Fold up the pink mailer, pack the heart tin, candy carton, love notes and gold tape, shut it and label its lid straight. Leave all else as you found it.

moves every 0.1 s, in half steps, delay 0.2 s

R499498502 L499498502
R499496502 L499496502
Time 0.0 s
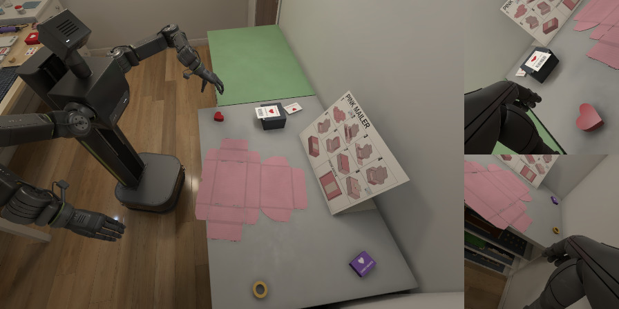C557 R401664295500600500599500485081t513490603i518589604m503589605r489590602l476588586e317606337 L470681466500600500401500514081t513510603i518411604m503410605r489410602l476412586e416648539

R499488502e503490499 L499488502e500490500
R496476502e500476500 L497476501e500478500
R496462502e500462500 L496464502e500464500
R496450502e500452500 L496452502e500454500
R499440502e502446501 L498442503e500446500
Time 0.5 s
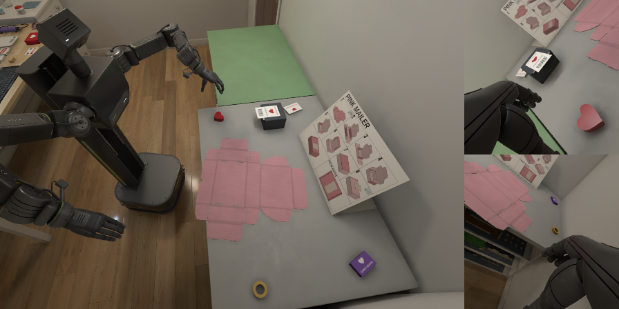C557 R401662295500600500599500485081t513490603i518589604m503589605r489590602l476588586e317604337 L470679466500600500401500514081t513510603i518411604m503410605r489410602l476412586e417646539

R499432502e502444501 L499434502e501442498
R499436502e502444501 L499436502e501442498
R498440503e502444501 L499440502e501444498
R498444503e502446501 L499444502e500446500
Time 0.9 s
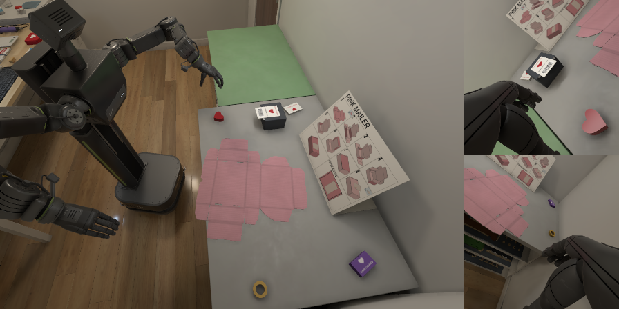C557 R401653295500600500599500485081t513490603i518589604m503589605r489590602l476588586e317596337 L470670466500600500401500514081t513510603i518411604m503410605r489410602l476412586e416637539

R498448503e503448499 L499448502e500450500
R499446502e501448498 L499448502e500450500
R499444502e501446498 L498446503e500448500
R497442501e501444498 L496444502e500444500
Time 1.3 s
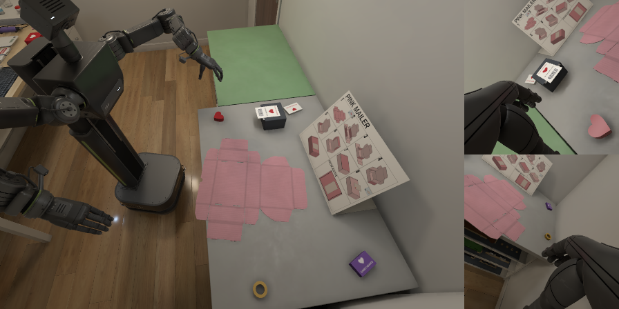C557 R401643295500600500599500485081t513490603i518589604m503589605r489590602l476588586e317587337 L470660466500600500401500514081t513510603i518411604m503410605r489410602l476412586e417628539

R496442502e503444499 L496444502e500444500
R496444502e502446501 L499444502e501446498
R498448503e503448499 L499446502e501448498
R499448502e503448499 L499448502e501450498
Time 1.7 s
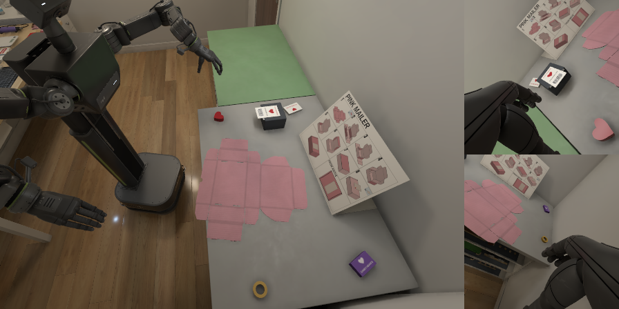C557 R401634295500600500599500485081t513490603i518589604m503589605r489590602l476588586e317577337 L470651466500600500401500514081t513510603i518411604m503410605r489410602l476412586e417619539

R499446502e501448498 L498446503e500448500
R499444502e501446498 L496446502e500448500
R498444503e501446498 L496444502e500446500
R498444503e503444499 L497444501e501446498
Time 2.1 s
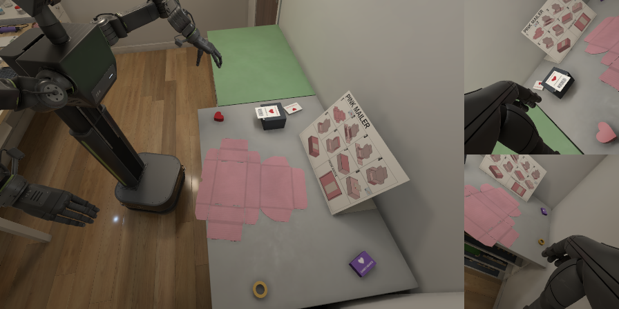C557 R401625295500600500599500485081t513490603i518589604m503589605r489590602l476588586e317568337 L470642466500600500401500514081t513510603i518411604m503410605r489410602l476412586e417610539

R496446502e503446499 L499446502e501446498
R496452502e501448498 L499454502e500448500
R496462502e502454497 L498464503e499456502
R498474503e502468497 L498476503e499470502
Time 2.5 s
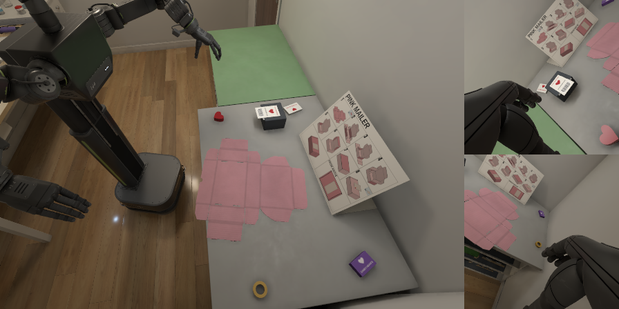C557 R401616295500600500599500485081t513490603i518589604m503589605r489590602l476588586e317559337 L470633466500600500401500514081t513510603i518411604m503410605r489410602l476412586e417601539

hold
hold
hold
hold
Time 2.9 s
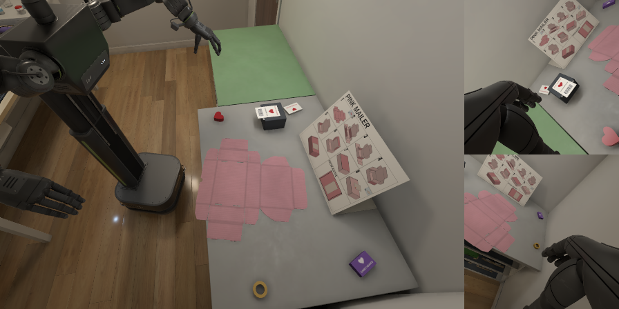C557 R401611295500600500599500485081t513490603i518589604m503589605r489590602l476588586e317553337 L470629466500600500401500514081t513510603i518411604m503410605r489410602l476412586e416595539

R499498502
R511504504500498496500
R535518512504494489500e515518479
R564536522511490478500e526532464
R592554530514488469500e535550449
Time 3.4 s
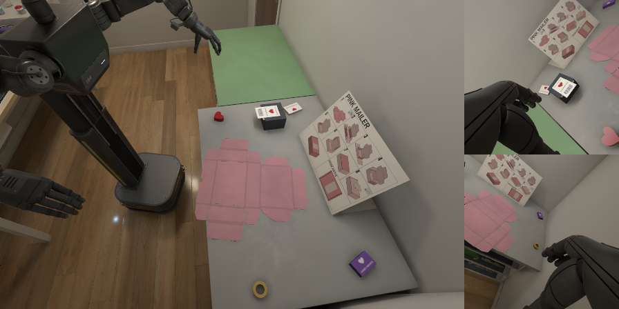C557 R401611295500600500599500486081t513490603i518589604m503589605r489590602l476588586e317553336 L470628466500600500401500514081t513510603i518411604m503410605r489410602l476412586e416595539

R614570539519490460500e544572438
R627586544524498452500e550596429
R631602546531508449500e553620427
R623620544535522449500e551644431
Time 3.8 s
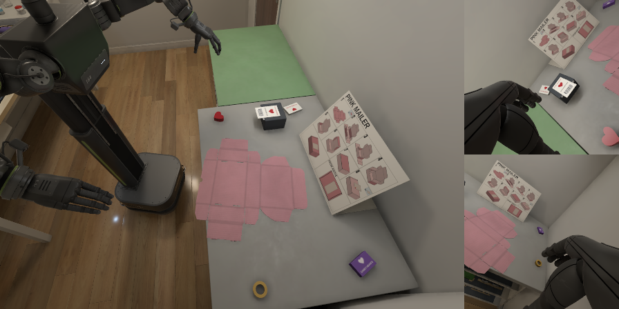C557 R416619299515599508599486491081t513490603i518589604m503590605r489590602l476588586e323560329 L470628466500600500401500514081t513510603i518411604m503410605r489410602l476412586e416595539

R607640536538538457500e546670439
R581662528537552469500e537688454
R558670523527558482500
R536660522506558494500e513704498
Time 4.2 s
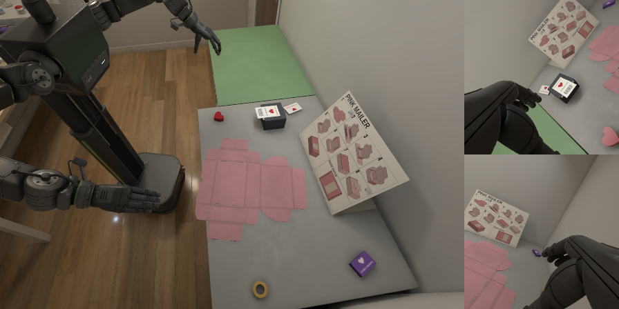C557 R438638307543587524590462478081t513490603i518589604m503590605r489590602l476588586e332582317 L470628466500600500401500514081t513510603i518411604m503410605r489410602l476412586e416595539

R512644519486552512500e502702520
R486628520474542531500e495690539
R459618522474532547500e487676556
R436614529481520559500e485658568
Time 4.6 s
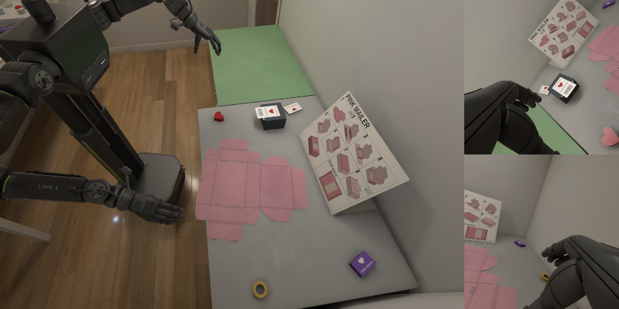C557 R448665309555582514575459448081t513490603i518589604m503590605r490590602l476588586e335615315 L470628466500600500401500514081t513510603i518411604m503410605r489410602l476412586e416595539

R420610536491508565500e483640574
R412600545499498563500e484620577
R413586548505492557500e484598572
R423568547508488549500e488576563
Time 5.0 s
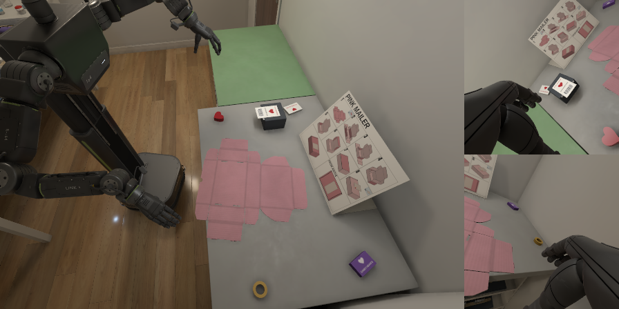C557 R439685313529596497577475441081t513490603i518589604m503590605r490590602l476588586e332641325 L470628466500600500401500514081t513510603i518411604m503410605r489410602l476412586e416595539

R437550539509488538500e493554550
R456530530508492526500e496534533
R475514518505494515500e500518519
hold
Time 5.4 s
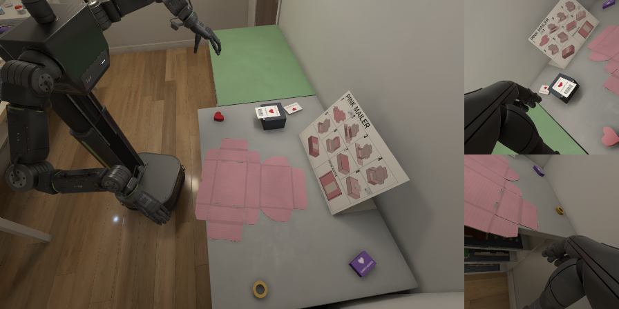C557 R425698320500600502583500445081t513490603i518589604m503590605r490590602l476588586e329655336 L470628467500600500401500514081t513510603i518411604m503410605r489410602l476412586e416595539

hold
hold
hold
hold
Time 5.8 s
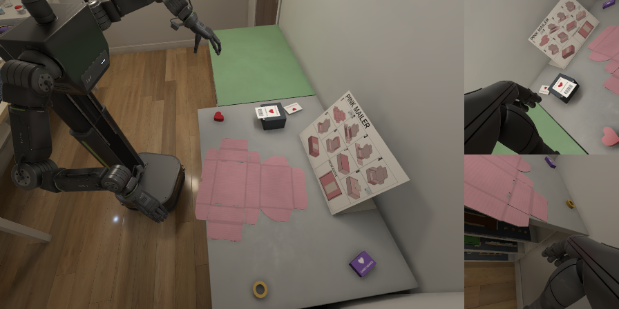C557 R422700322494600504585507447081t513490603i518589604m503590605r490590602l476588586e329658338 L470628466500600500401500514081t513510603i518411604m503410605r489410602l476412586e416595539

hold
R496496502
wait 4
B502496504
B505487512
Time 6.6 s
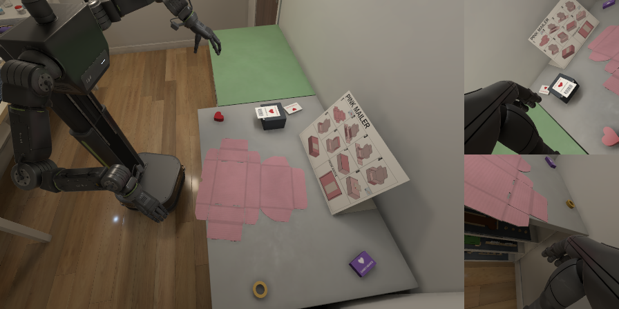C557 R421700322494600504585507447081t513490603i518589604m503590605r490590602l476588586e328658338 L470628467500600500401500514081t513510603i518411604m503410605r489410602l476412586e416595539

B510477521
B514467530
B518458538
B521451545
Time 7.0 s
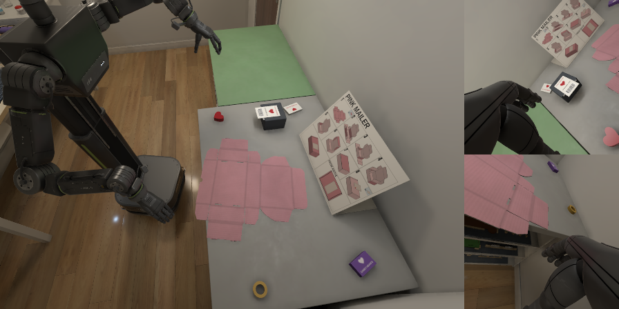C557 R429699320494600503587507451081t513490603i518589604m503590605r490590602l476588586e334658332 L470628467500600500400500510081t513510603i518411604m503410605r489410602l476412586e415595537

B524446550
B526443553
B526442554
B526443553
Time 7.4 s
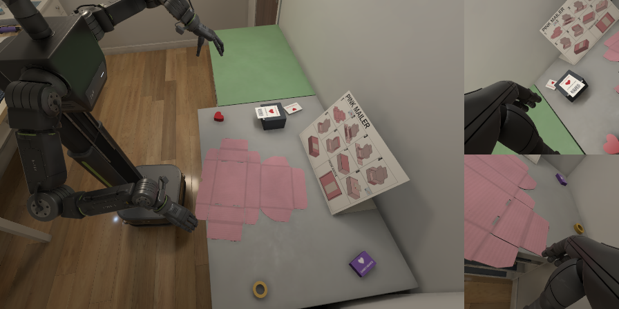C557 R453699311493600503593507464081t513490603i518589604m503590605r490590602l476588586e356658312 L473628462500600500400500495081t513510603i518411604m503410605r489410602l476412586e408595525

B525445550
B522450546
B519456541
B516464534
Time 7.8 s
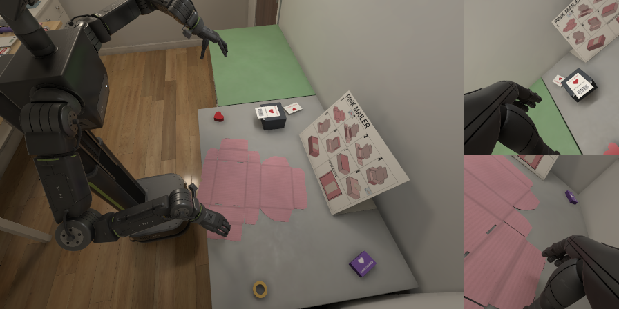C557 R482700307493600502598507479081t513490603i518589604m503590605r490590602l476588586e385658292 L478628459500600500402500479081t513510603i518411604m503410605r489410602l476412586e403595511

B512473525
B507483516
B503493507
hold
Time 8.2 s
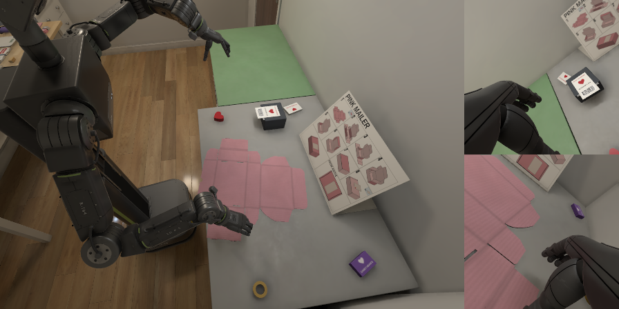C557 R499700306493600501599507489081t513490603i518589604m503590605r490590602l476588586e406658282 L481628458500600500405500470081t513510603i518411604m503410605r489410602l476412586e400595502

hold
hold
hold
hold
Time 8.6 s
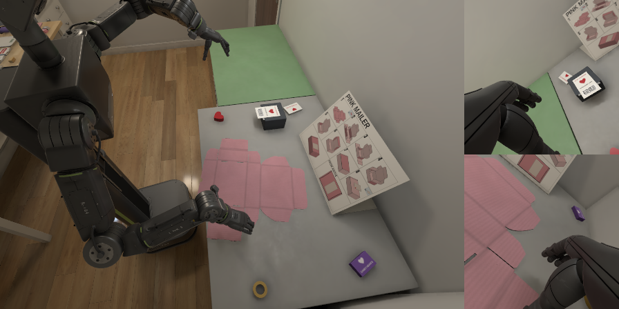C557 R499699307493600501599507489081t513490603i518589604m503590605r490590602l476588586e409658281 L480628459500600500405500470081t513510603i518411604m503410605r489410602l476412586e400595501

hold
hold
hold
hold
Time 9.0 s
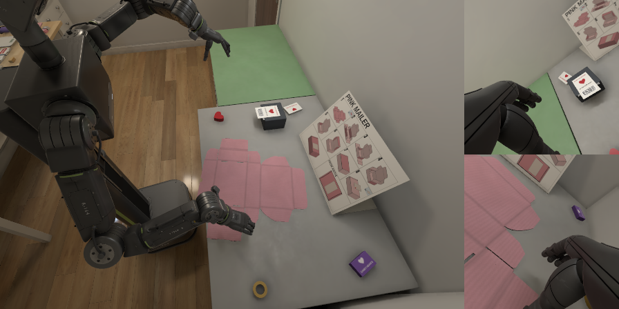C557 R499700307493600501599507489081t513490603i518589604m503590605r490590602l476588586e409658281 L480628458500600500405500470081t513510603i518411604m503410605r489410602l476412586e400595500

hold
hold
R498500499 L514532476500506500500e519492488
R498500496 L529566452499512502500e542496474
L537592436501516503500e552510468
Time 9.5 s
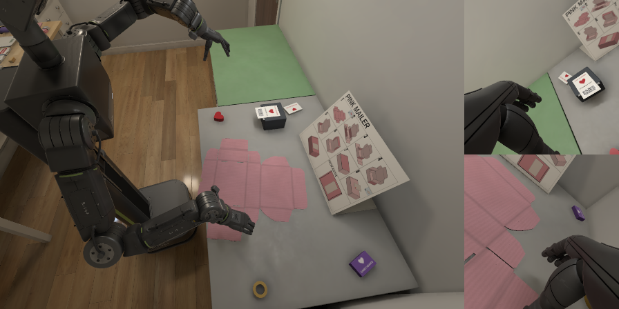C557 R499700307493600501599507489081t513490603i518589604m503590605r490590602l476588586e409658281 L480628458500600500405500470081t513510603i518411604m503410605r489410602l476412586e400595500

R500500496 L538600429501516503500e557526464
R499498497 L539604428499516502500
R498496496 L539608428499518502500
R498498496 L540610426499518502500
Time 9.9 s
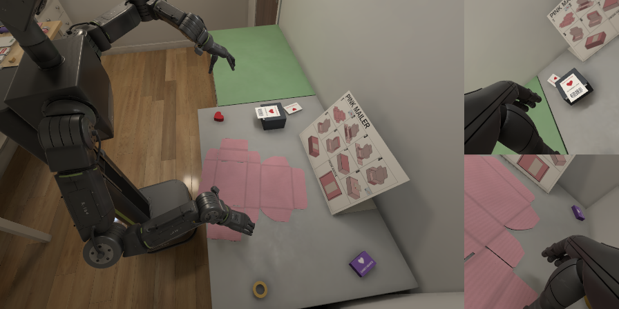C557 R499700306493600501599507489081t513490603i518589604m503590605r490590602l476588586e409658281 L486641449498600500403498477081t513510603i518411604m503410605r489410602l476412586e408596496

R498498496 L540610426499518502500
L544608424499518502500
R498498496 L545606425500518500500e555556428
R499500495 L547604426500518500500e552554422
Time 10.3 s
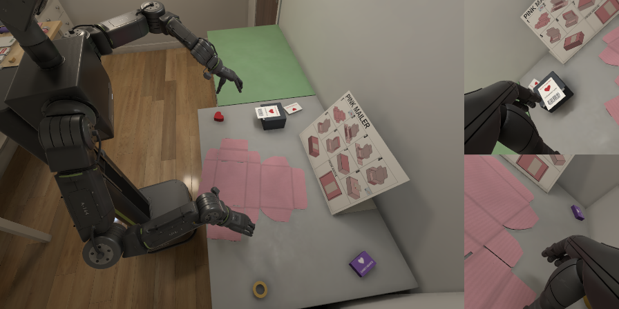C557 R499700306493600501599507489081t513490603i518589604m503590605r490590602l476588586e409657280 L493659437496600500401496487081t513510603i518411604m503410605r489410602l476412586e418605487

R499500495 L545602425500518500500
R500500496 L545602425500518500500
L544600424498518499500
R499498497 L542602427497518501500
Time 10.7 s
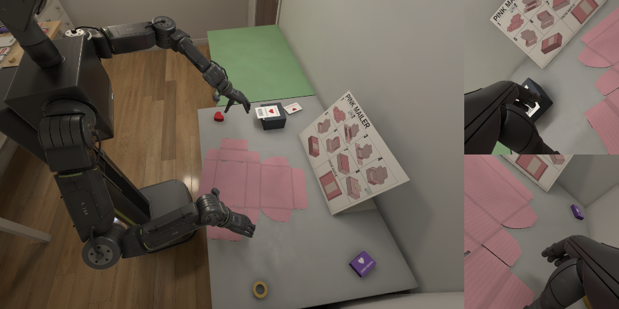C557 R500700305493600501599507489081t513490603i518589604m503590605r490590602l476588586e408657280 L502677424494600501400494497081t513510603i518411604m503410605r489410602l476412586e427614475

R499498497 L538596434497516501500
L525568454
hold
hold
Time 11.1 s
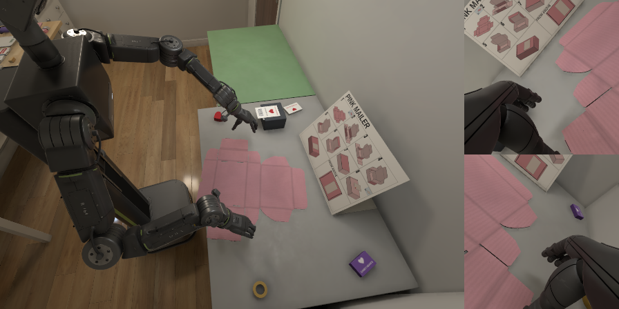C557 R500700304493600501599507489081t513490603i518589604m503590605r490590602l476588586e409657280 L509695412492600500401492508081t513510603i518411604m503410605r489410602l476412586e433625458

hold
L497500501501500498500
hold
hold
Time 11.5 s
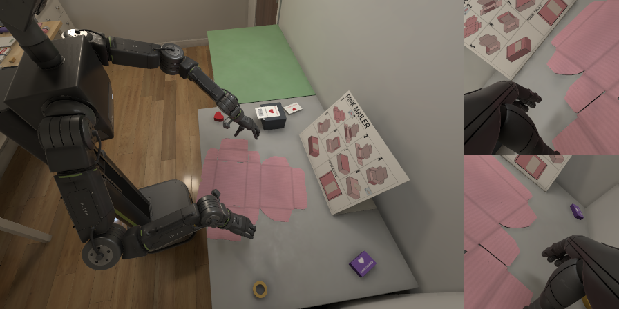C557 R500700304493600501599507489081t513490603i518589604m503590605r490590602l476588586e409657280 L511699409493600500401493510081t513510603i518411604m503410605r489410602l476412586e433628453

R492522505500498500500 L490522497
R489544510 L484546492e497522482
R485560514 L480562490e493532477
R485560514 L479564492e494532475
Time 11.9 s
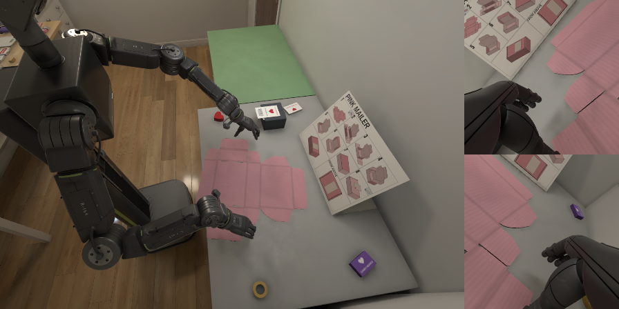C557 R500701304493600501599507490081t513490603i518589604m503590605r490590602l476588586e408657280 L511700408493600501401493510081t513510603i518411604m503410605r489410602l476412586e433628452

R483550516 L477554491
R485536514 L479542492
R479522515 L477526491
R476510516 L474514489
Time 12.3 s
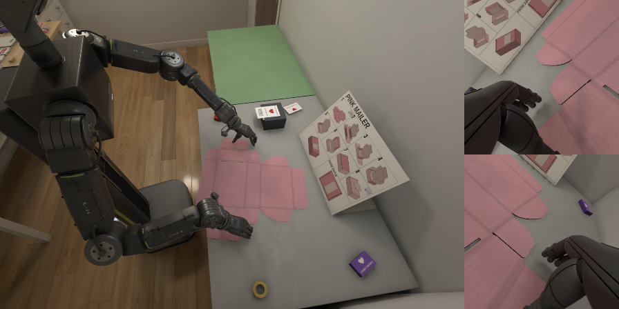C557 R498711306493600501599508490081t513490603i518589604m503590605r490590602l476588586e406660283 L508711406493600501401493510081t513510603i518411604m503410605r489410602l476412586e432633449

R476502516499498497500 L468508490
R479500515500496500500 L462504493500496500500
R482500515500492500500 L451504496500492500500
R484502511500486500500 L439504501502488501500m500503501
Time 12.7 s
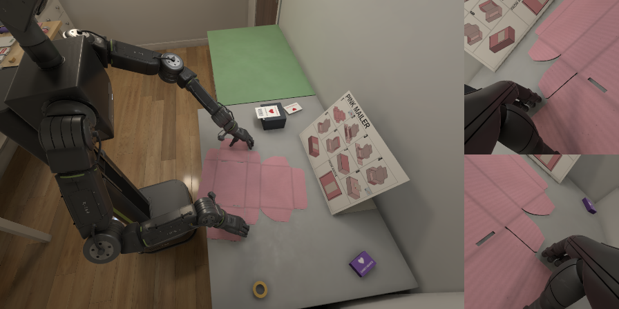C557 R495714308493600501599507490081t513490603i518589604m503590605r490590602l476588586e403662284 L504714405493600501401493510081t513510603i518411604m503409605r489410602l476412586e431635450

R481502512500482500500 L422504509501484503500m500504501
R478502513500478500500 L407504514499478502500m500505501e477508554
R476502516500478500500 L399504516499476502500
R477502514500478500500 L400506514499476502500m500505502
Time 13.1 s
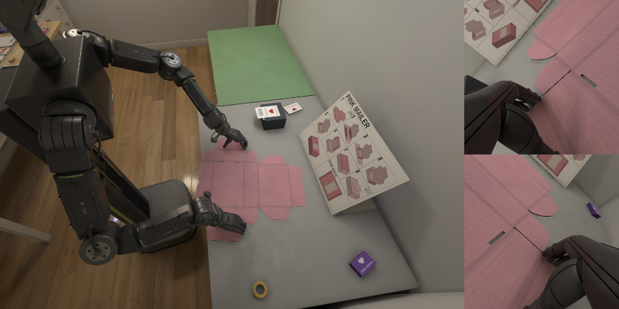C557 R492714310493600500600507497081t513490603i518589604m503590605r490590602l476588586e402661283 L495714404494600501400494504081t513510603i518410604m503407604r489410602l476412586e429637456

R480502514502480501500 L412504510500480504500m500505502
R484502511502484501500m501498501 L430504507500484504500i500502501
R489502507m501497501 L455504505m500506501
L475504503
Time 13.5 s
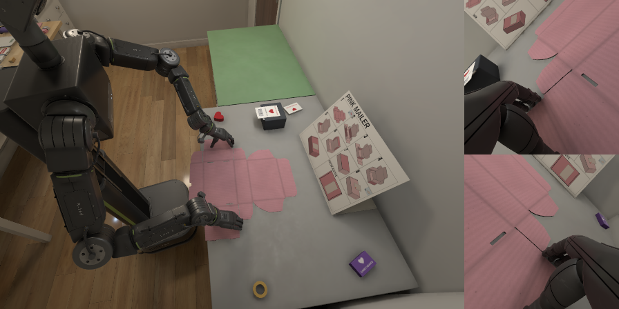C557 R489714313494600499599506510081t513490603i517590604m503591605r490590602l476588586e400658280 L480714406495600500401495490081t513510603i518410604m503408605r489410602l476412586e424639465

R495502504499498502500i501499501m501496501 Lm500507501
hold
Rm501496501
Rm501496501
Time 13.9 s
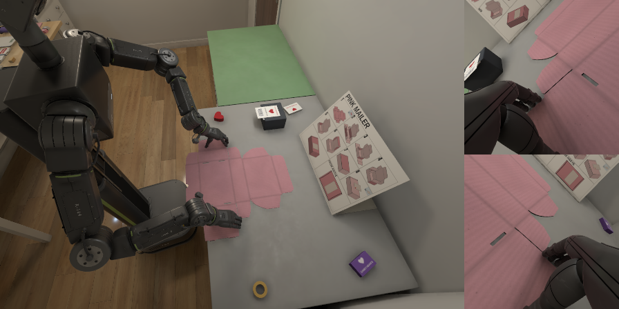C557 R488714313494600499599506514081t513490603i517590604m503591605r490590602l476588586e400658279 L475714407495600499401495486081t513510603i518411604m504409605r489410602l476412586e422640467

R493496519 L496498502
R491484550 L497488505
R489474580 L499476506m500506501
R489466599 L500466507i500499500m500501500e508476510
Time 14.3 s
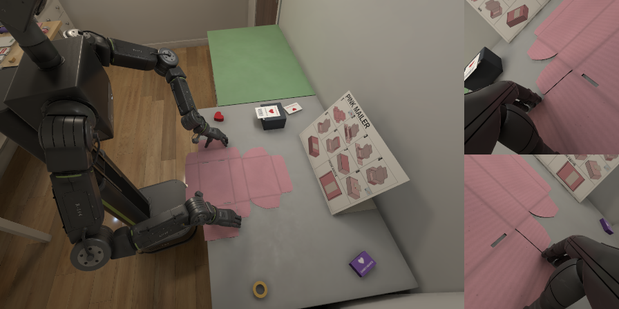C557 R487714315494600499599506514081t513490603i518588605m503589606r490590602l476588586e400658279 L474714407494600500401494486081t513510603i518411604m504412605r489410602l476412586e422640467

R489464603i500502499m500501499 L503462507m500496500
R492464603m500502499 L504464505m500495499
R492466603 L504464505
R491464604m499502500 L503464507
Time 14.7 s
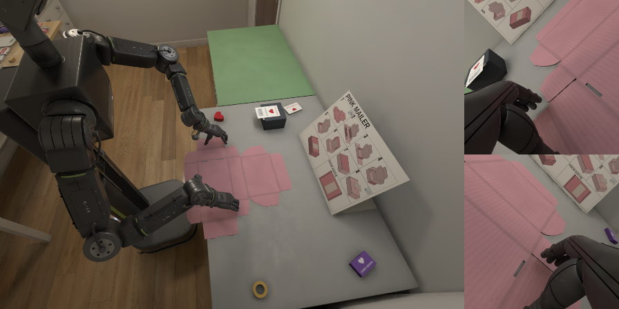C557 R486709331494600499599507514081t513489603i518586605m504587606r490590602l476588586e402663285 L475709408493600499401493486081t513511603i518412605m504413606r489410602l476412586e423637468

R489462603 L503464507
R488458605e551518547 L504464509
R488466586e563494515 L503472507
R492478551e551486496 L501482505
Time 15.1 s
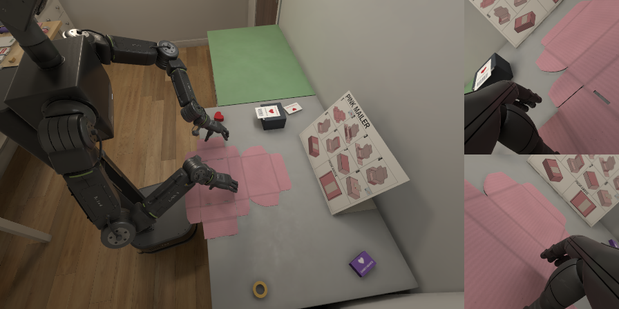C557 R484703348493600499599507514081t513489603i518586605m503590605r490590602l476588586e406669295 L476703408493600499401493486081t513511603i518412605m504411605r489410602l476412586e423634470

hold
hold
hold
hold
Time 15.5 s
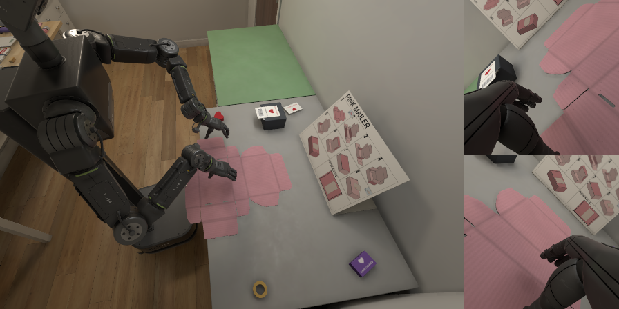C557 R484700357494600499599507514081t513489603i518586605m503590605r490590602l476588586e414668297 L477700409493600499401493486081t513511603i518412605m504411605r489410602l476412586e424632471

hold
hold
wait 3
B501496497
L496498502 B503485487
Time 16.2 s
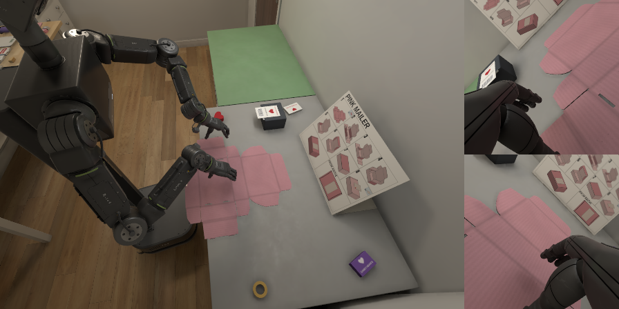C557 R484700357493600499599507514081t513489603i518586605m503590605r490590602l476588586e415668297 L476700409493600499401493486081t513511603i518412605m504411605r489410602l476412586e424632471

B505471474
L502500489 B506459464
B506454459
B506456460
